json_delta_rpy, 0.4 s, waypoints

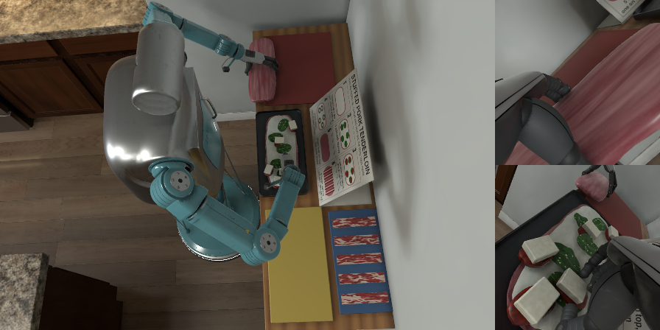R 364 -63 889, 0 0 -100, 11 99 0, 26, tips 16 18 107, 16 76 108, 6 43 74. L 332 430 862, 27 -6 -96, -95 16 -28, 96, tips 16 21 118, 22 -111 121, 2 -107 122. Base. Camera 288 -636 2367, -4 39 -92, 99 -11 -9

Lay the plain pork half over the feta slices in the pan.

{"right": {"position": {"x": 0.0, "y": 10.6, "z": 28.4}, "rotation": {"roll": 0.0, "pitch": 0.0, "yaw": -6.6}, "grip": 0.28, "thumb": {"thumb_x": -0.1, "thumb_y": -0.1, "thumb_z": 0.1}, "index": {"index_x": 0.0, "index_y": 0.1, "index_z": -0.1}, "middle": {"middle_x": 0.0, "middle_y": -0.1, "middle_z": 1.0}}, "left": {"position": {"x": -0.3, "y": -0.1, "z": 1.8}, "rotation": {"roll": 0.1, "pitch": 0.1, "yaw": 0.0}, "thumb": {"thumb_x": -2.3, "thumb_y": -4.5, "thumb_z": 1.4}, "index": {"index_x": 0.3, "index_y": 3.3, "index_z": 1.2}, "middle": {"middle_x": 0.3, "middle_y": 12.8, "middle_z": 0.6}}, "base": {"forward": -0.1, "left": -0.2, "turn_left": 0.0}}
